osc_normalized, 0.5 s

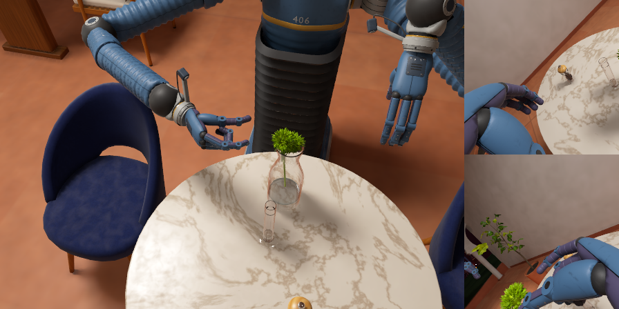R 736 -45 310, -19 98 -5, 98 19 1, 40, tips 15 2 143, 15 80 142, 7 35 80, -9 32 70. L 673 271 371, 0 0 -100, -100 0 0, 116, tips 15 27 139, 23 -111 142, 6 -111 142, -11 -112 137. Camera 1329 116 1003, -59 -19 -79, -27 96 -4

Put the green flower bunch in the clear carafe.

[0.019, -0.104, 0.082, 0.000, 0.000, -0.001, 0.33, 0.000, 0.000, 0.000, 0.000, 0.000, 0.000, 0.000, 0.000, 0.000, 0.000, 0.000, 0.000, 0.000, -0.004, 0.001, 0.000, 0.000, -0.001, -1.00, 0.000, 0.000, 0.000, 0.000, 0.000, 0.000, 0.000, 0.000, 0.000, 0.000, 0.000, 0.000]
